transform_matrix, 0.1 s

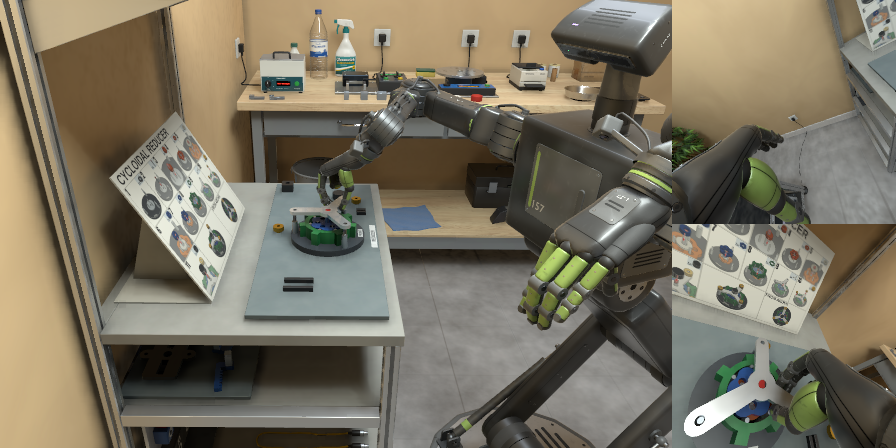R 406 -363 91, 5 3 -100, 69 -73 2, 18, tips 15 26 124, 23 60 126, 6 59 125, -10 43 56, -22 42 51. L 350 306 261, -1 0 -100, -100 -1 1, 96, tips 15 12 123, 21 -106 124, 4 -106 125, -13 -107 122, -28 -104 102. Base. Camera 781 691 618, -30 -83 -46, -94 34 1
right matrix: 0.725 0.686 0.053 0.406 0.686 -0.727 0.029 -0.363 0.058 0.016 -0.998 0.091; gripper: 0.018; thumb: 0.015 0.026 0.124; index: 0.023 0.060 0.126; middle: 0.006 0.059 0.125; ring: -0.010 0.043 0.056; little: -0.022 0.042 0.051
left matrix: 0.010 -1.000 -0.006 0.350 -1.000 -0.010 -0.002 0.306 0.002 0.006 -1.000 0.261; gripper: 0.096; thumb: 0.015 0.012 0.123; index: 0.021 -0.106 0.124; middle: 0.004 -0.106 0.125; ring: -0.013 -0.107 0.122; little: -0.028 -0.104 0.102
base: 0.000 0.000 0.000

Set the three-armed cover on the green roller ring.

right matrix: 0.725 0.687 0.055 0.406 0.686 -0.727 0.030 -0.363 0.061 0.016 -0.998 0.086; gripper: 0.004; thumb: 0.018 0.051 0.116; index: 0.021 0.046 0.121; middle: 0.006 0.049 0.121; ring: -0.011 0.043 0.055
left matrix: 0.010 -1.000 -0.006 0.350 -1.000 -0.009 -0.004 0.306 0.003 0.006 -1.000 0.261
